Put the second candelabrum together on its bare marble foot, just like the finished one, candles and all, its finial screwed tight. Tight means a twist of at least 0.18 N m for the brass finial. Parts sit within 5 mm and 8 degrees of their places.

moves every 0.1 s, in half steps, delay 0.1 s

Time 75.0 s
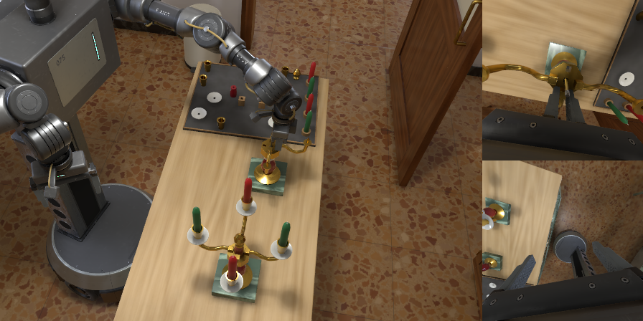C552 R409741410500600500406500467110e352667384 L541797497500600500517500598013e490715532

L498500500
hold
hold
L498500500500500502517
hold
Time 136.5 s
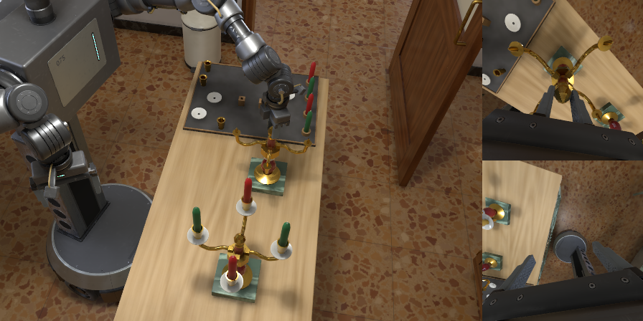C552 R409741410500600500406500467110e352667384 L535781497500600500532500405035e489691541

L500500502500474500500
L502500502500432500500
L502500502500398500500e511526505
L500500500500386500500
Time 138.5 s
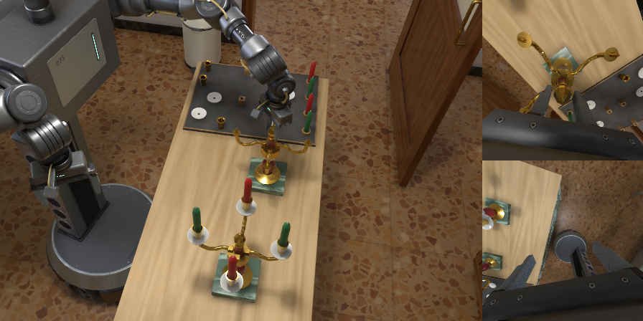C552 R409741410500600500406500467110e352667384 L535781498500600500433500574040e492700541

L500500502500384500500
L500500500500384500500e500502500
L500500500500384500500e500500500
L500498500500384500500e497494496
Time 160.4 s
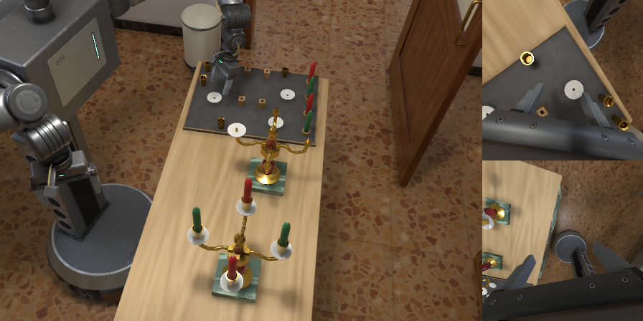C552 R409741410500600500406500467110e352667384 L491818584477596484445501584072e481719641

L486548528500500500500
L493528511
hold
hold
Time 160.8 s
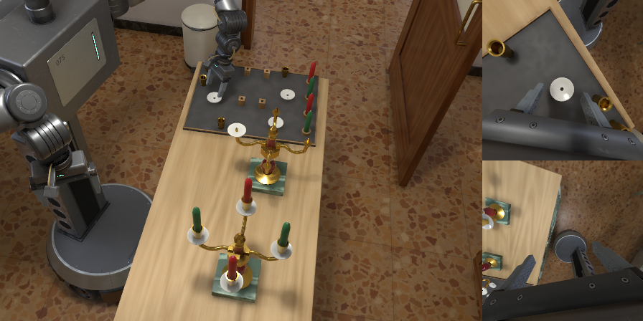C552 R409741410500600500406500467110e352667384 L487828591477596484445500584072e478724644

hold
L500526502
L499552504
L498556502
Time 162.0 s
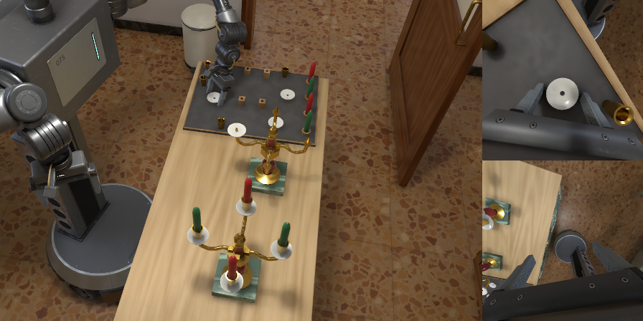C552 R409741410500600500406500467110e352667384 L487840592477596484445500584072e481730641

hold
hold
L500494500
L502474498
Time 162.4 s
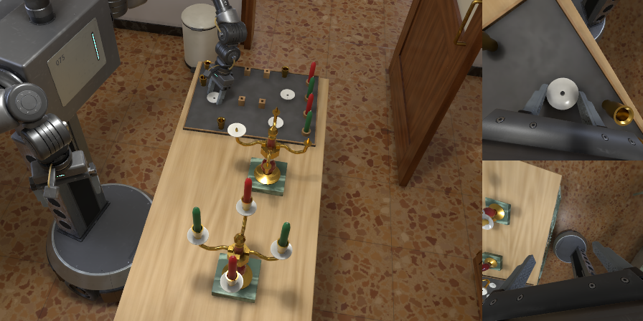C552 R409741410500600500406500467110e352667384 L487840592477596484445500584057e481730640

L505452493
L515440480500496500500
L522440471500492500500
L519460475
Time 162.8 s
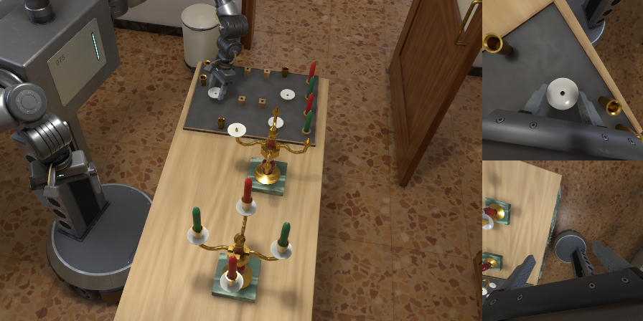C552 R409741410500600500406500467110e352667384 L489830589477596484444501583057e480726642

hold
hold
hold
hold
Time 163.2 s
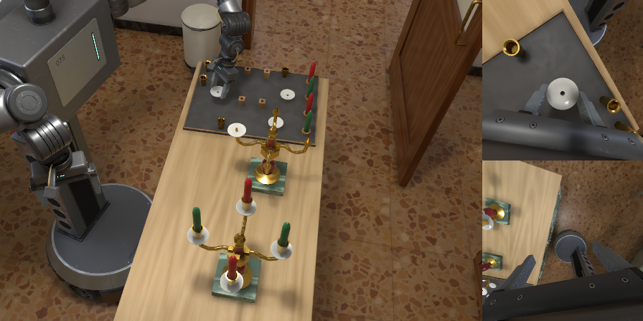C552 R409741410500600500406500467110e352667384 L490827587477596484442500582057e481724641

L515476478500488500500
L534452453500478500500
L551432434500470502500
L559426429500466502500
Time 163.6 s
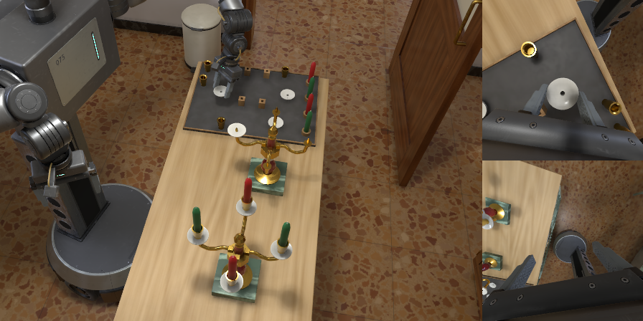C552 R409741410500600500406500467110e352667384 L495821581479596481434501575057e482723640

L562422424500462502500
L558422425500462500500e528462458
L558422427500462500500
L557422429498462500500
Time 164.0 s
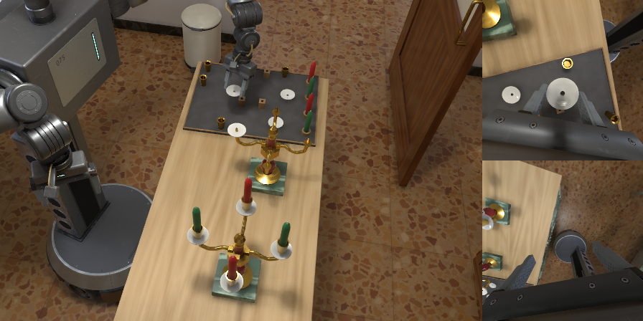C552 R409741410500600500406500467110e352667384 L508803564485596476415500553057e489715630

L559424429498462500500
L559428429500464500500
L560428427500464500500
L560428423498462500500
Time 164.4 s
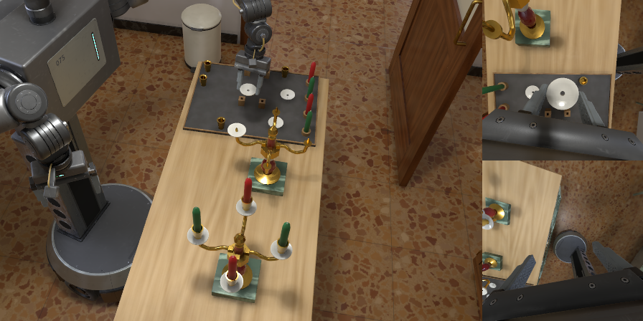C552 R409741410500600500406500467110e352667384 L520788550491596472404500529057e494708619

L558426423498462500500e520458430
L558426423500464500500
L558430423500466500500
L558438423500470498500
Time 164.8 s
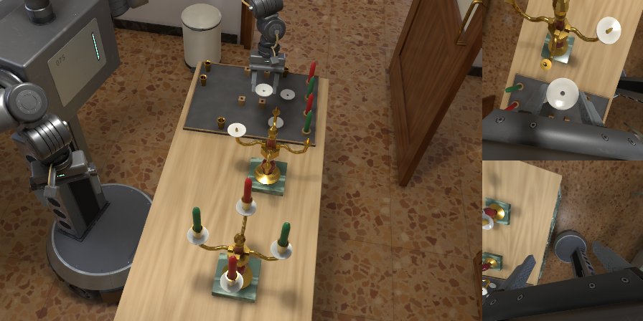C552 R409741410500600500406500467110e352667384 L532773534498596470400499503057e498700604

L547466437500480498500
L536492456
L519504479
L507502495
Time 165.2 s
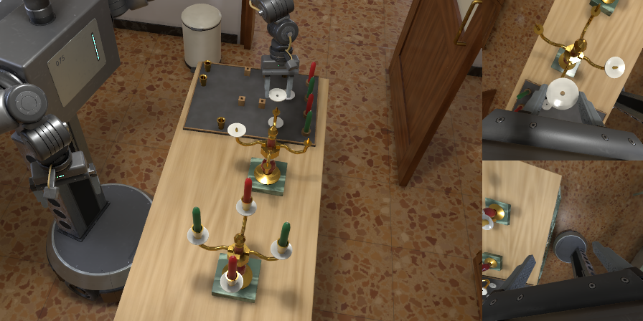C552 R409741409500600500406500467110e352667384 L540769524501596470400499495057e500698592

hold
hold
hold
hold
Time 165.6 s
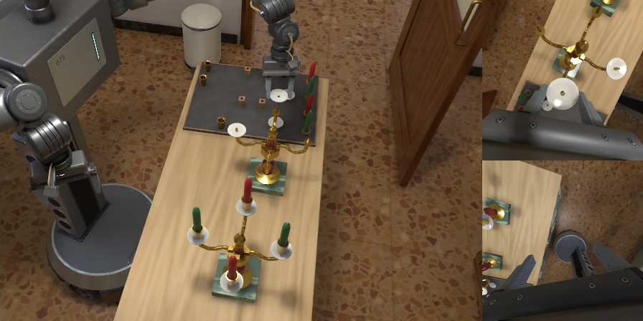C552 R409741410500600500406500467110e352667384 L540769524501595470400500495057e500698592

L498522500
L496544503
L497550505
L498540502
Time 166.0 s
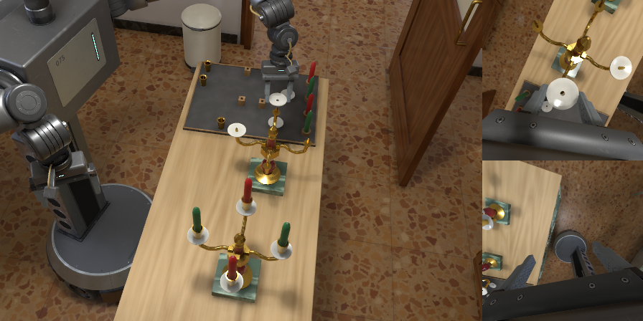C552 R409741410500600500406500467110e352667384 L539775524501596470400500495057e500701592

L500530502
L500524500
L500520500
L500522500
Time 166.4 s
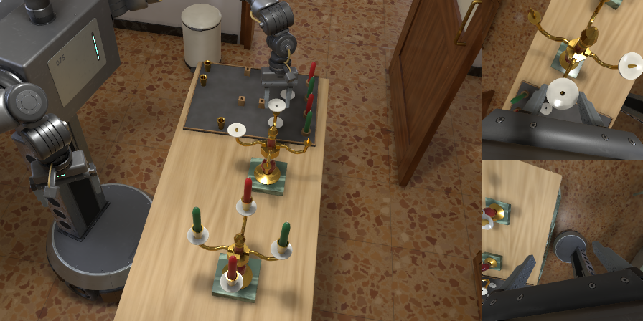C552 R409741410500600500406500467110e352667384 L539781525501595470400500495057e501705593

L502526502
L502526500
L502516498
hold
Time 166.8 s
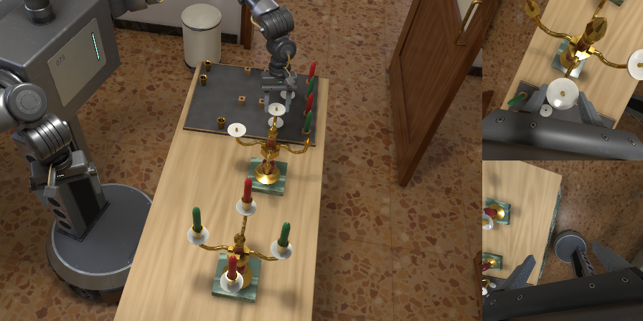C552 R409741410500600500406500467110e352667384 L540786525501595470400500495057e501708593

hold
hold
hold
L500502498500500500515
hold
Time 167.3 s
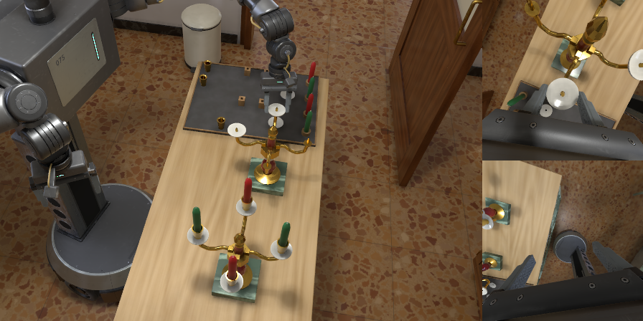C552 R409741410500600500406500467110e352667384 L540786525502595470400500495057e501709593

hold
hold
L498486502
L498464502e496472501
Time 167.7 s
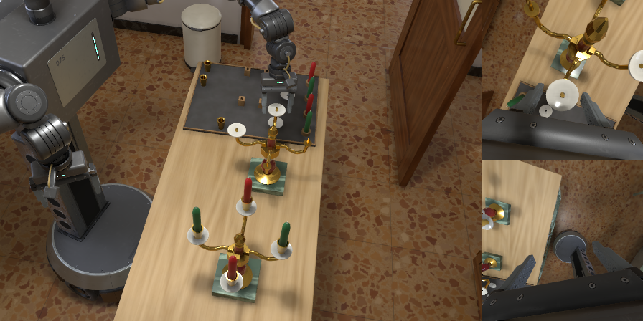C552 R409741409500600500406500467110e352667384 L540786524502595470400500495072e501709592

L505458520
L516474552498496500500
L524502583498492498500
L529524601498486498500
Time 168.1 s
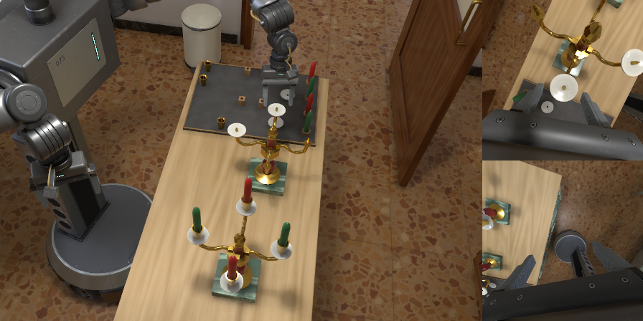C552 R409741409500600500406500467110e352667384 L541780529502595470400500494072e500705596

L529542603496484499500
L527550601496484499500
L524552594496484499500
L523552592496482499500e479526564
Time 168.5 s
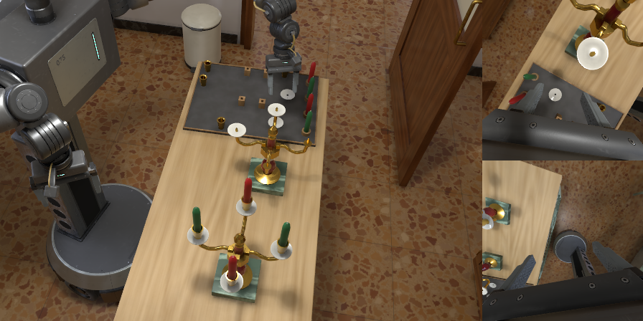C552 R409741410500600500406500467110e352667384 L547789552506594468402501482072e496712614

L523554592495482497500
L527556593495484497500
L528560595494484499500
L527564593494484499500
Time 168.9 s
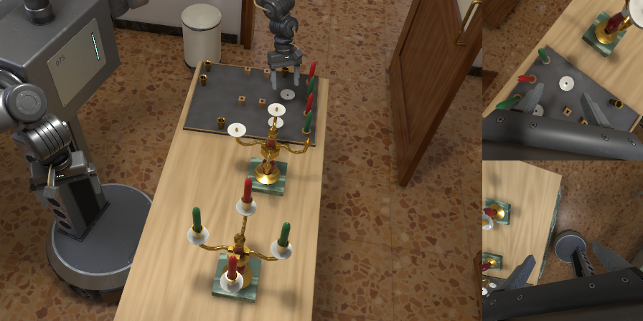C552 R409741410500600500406500467110e352667384 L552798567511593466404501472072e493716622

L524566585496484499500
L524570581496482499500
L521570574493484497500
L518576566493486497500
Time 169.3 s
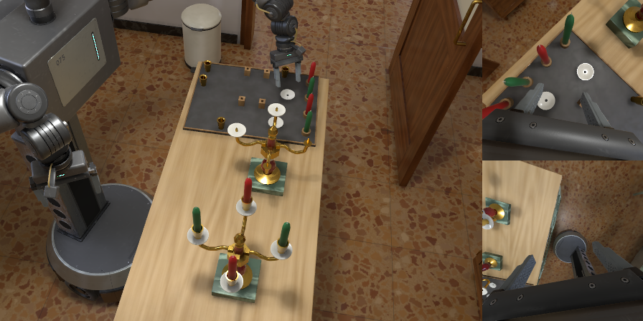C552 R409741410500600500406500467110e352667384 L557812585516592464408500461072e490725627

L515570550496490499500
L511560533
L506538515
L501518504500498498500
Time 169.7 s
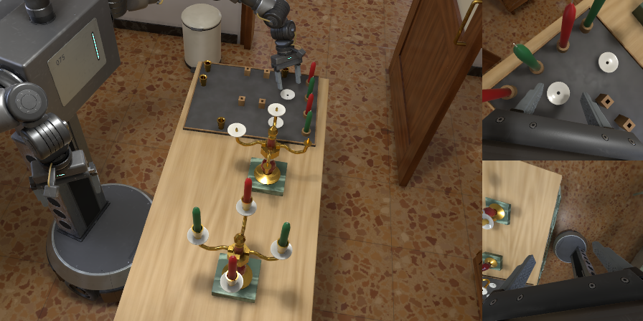C552 R409741410500600500406500467110e352667384 L560826596519591462411499455072e490734626

hold
hold
hold
L502526502
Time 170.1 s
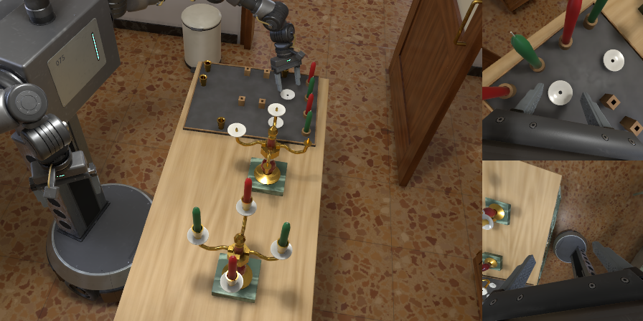C552 R409741410500600500406500467110e352667384 L560828597520590462411500454072e489736626

L502548502
L498554500
L498540500
L498526500
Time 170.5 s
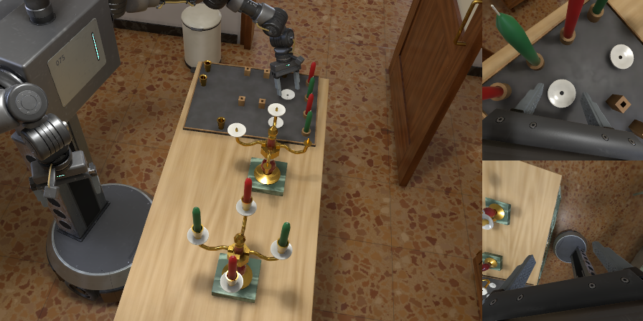C552 R409741410500600500406500467110e352667384 L560837597520590462411500454072e490742622

L498516500
hold
hold
hold
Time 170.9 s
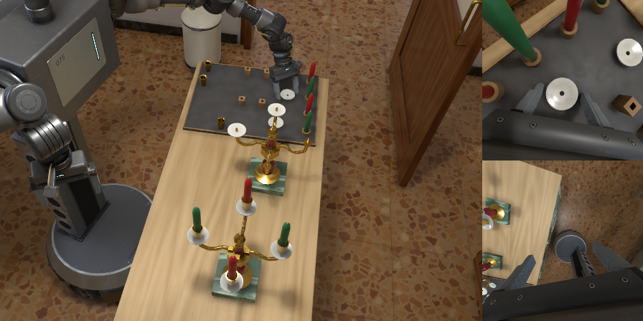C552 R409741410500600500406500467110e352667384 L560840597520590462411500454072e490744621

L500500500502500500472
hold
L500500500500500500500
hold
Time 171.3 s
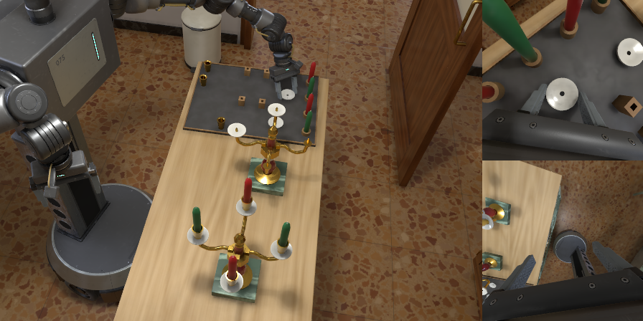C552 R409741410500600500406500467110e352667384 L560840597520591463411501454057e490743621

L500496500
L500476500
L502454500
L501436490e499448524
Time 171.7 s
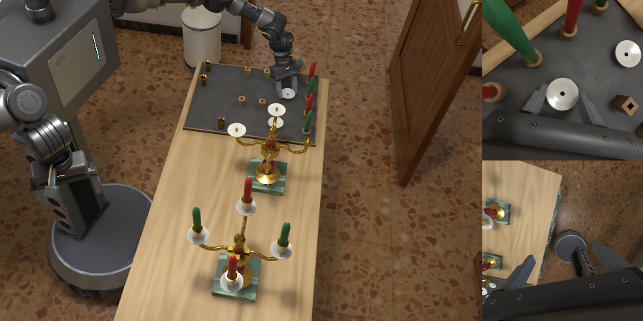C552 R409741410500600500406500467110e352667384 L560837597520590462411500454057e490742622

L499434480
L499454482
hold
hold
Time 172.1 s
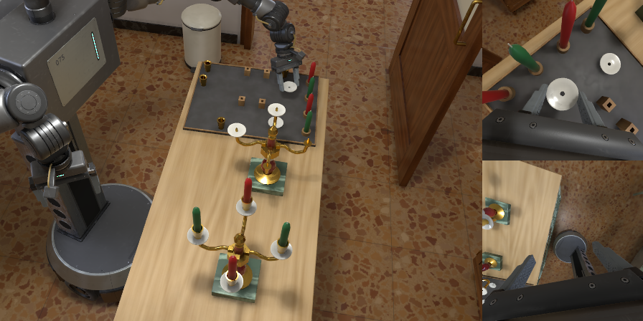C552 R409741410500600500406500467110e352667384 L560826594520591462411501454057e490734626

hold
hold
L499474478
L497450454
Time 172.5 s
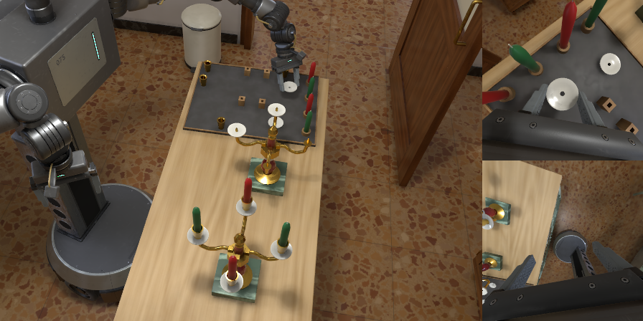C552 R409741410500600500406500467110e352667384 L560825593520590462411500454057e490733626

L500434427
L500436413500500502500
L503438405
L502440401
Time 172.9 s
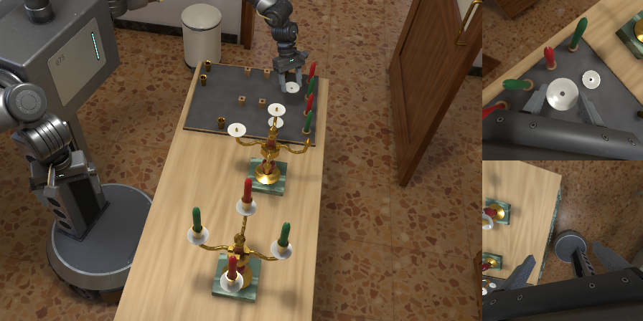C552 R409741410500600500406500467110e352667384 L560814579520591462411500454057e491728625

L502444401
L502448399
L501448397e526468442
Re500502500 L501446397500500502500e525466434
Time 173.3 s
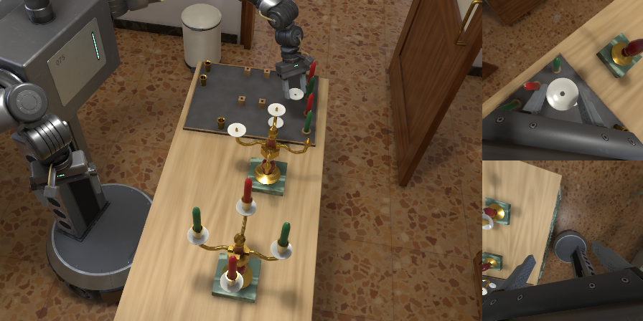C552 R409741410500600500406500467110e352667384 L561803559519591462411500454057e495723617

L503444396
L503446396
L506442398
L502446401
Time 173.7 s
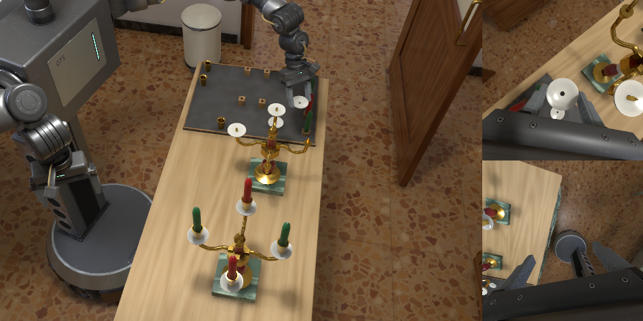C552 R409741410500600500406500467110e352667384 L562791538518591462411499454057e500717603

L502446401
L502448399
L503450396
L503450394
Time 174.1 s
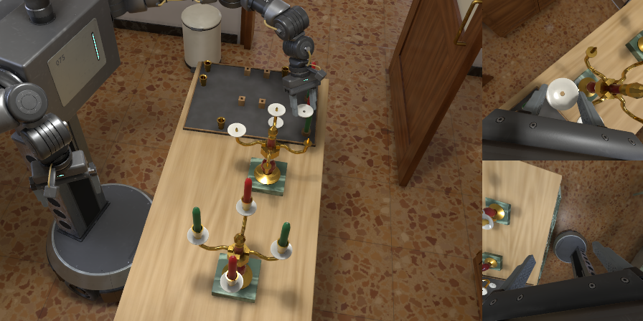C552 R409741410500600500406500467110e352667384 L562781518518591462411499454057e502711586

L503454396
L502460403500500500500
L503480423
L502500445e476500419
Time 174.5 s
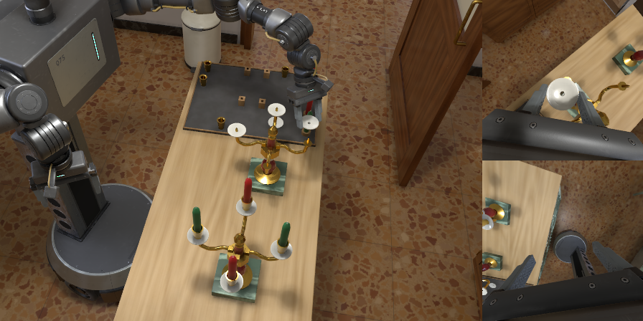C552 R409741410500600500406500467110e352667384 L563772497518591462411498454057e500707562

L502508471500500500500
hold
hold
hold
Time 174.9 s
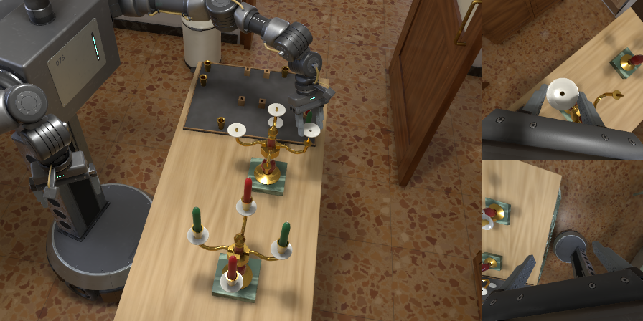C552 R409741410500600500406500467110e352667384 L563773492518591463411498454057e497707551

hold
hold
L500520500502500500500
L498536500
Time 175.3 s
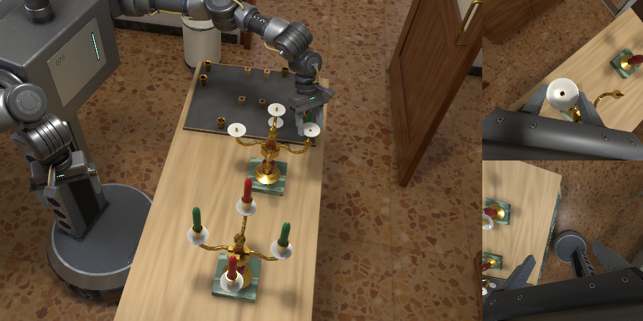C552 R409741409500600500406500467110e352667384 L563773492518591463411499454057e497707551

L498540500
L500528500
L500524500
L500524500
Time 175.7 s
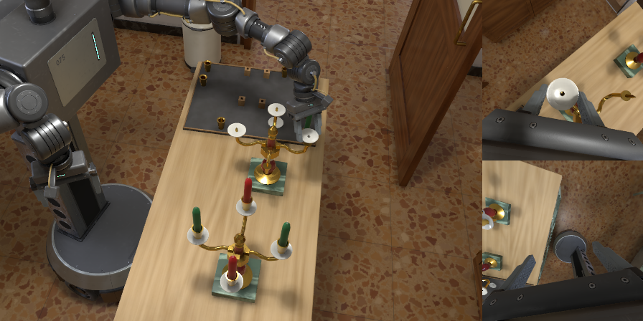C552 R409741410500600500406500467110e352667384 L563781492518591463411499454057e498712551

L498526498
L498526498
L498518500
hold
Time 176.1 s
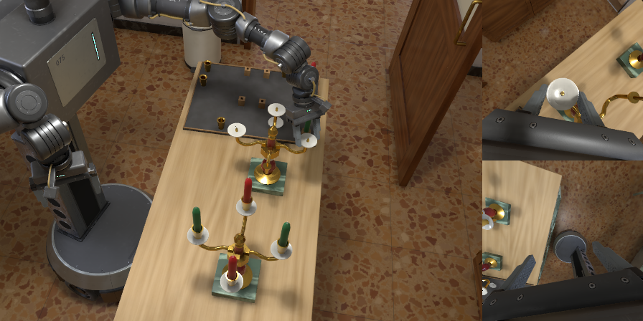C552 R409741410500600500406500467110e352667384 L563786492518591463411499454057e498714551

hold
hold
L496502501500500502515
hold
hold
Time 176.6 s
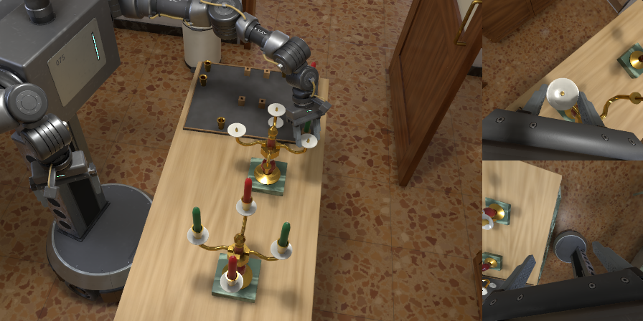C552 R409741410500600500406500467110e352667384 L563786492518591463411499454057e498715551

hold
hold
hold
L500496500
L502478500
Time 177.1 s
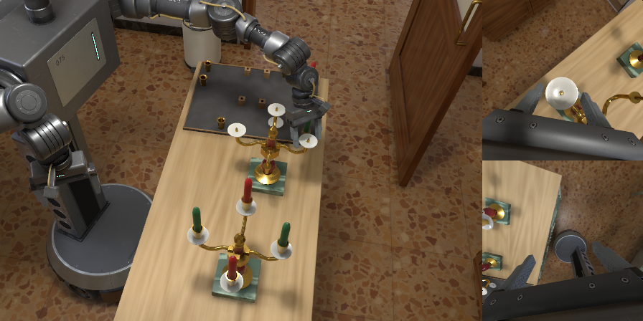C552 R409741410500600500406500467110e352667384 L562786492518591463411499454072e498715551

L505460503
L519462532502502500500
L532480566
L540502593502500502500
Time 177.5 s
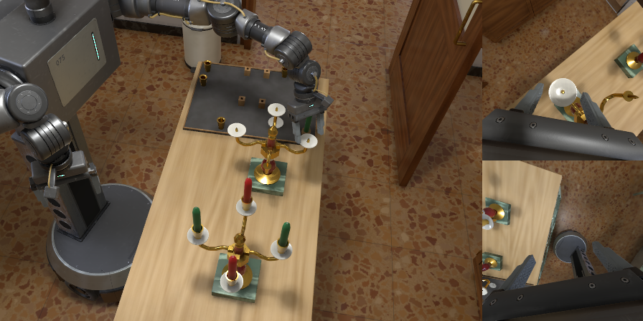C552 R409741409500600500406500467110e352667384 L565780496517592464411499454072e498712551

L537518606504498501500
L526530607504500501500e518508572
L513532605504500501500e516508587
L499534605504500501500e515506605
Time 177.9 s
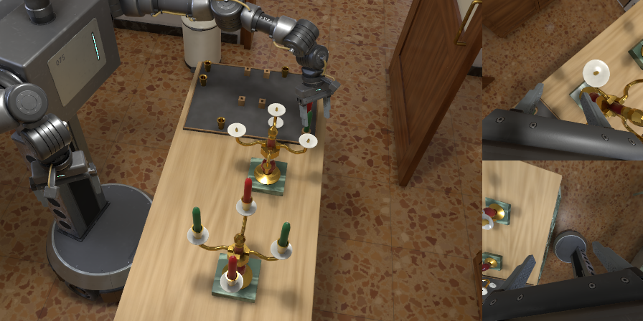C552 R409741410500600500406500467110e353667384 L571784516517593466411499454072e501713565

L489536605504500501500e508506614
L474540601505500503500
L461546594505500503500
L452550586505500503500
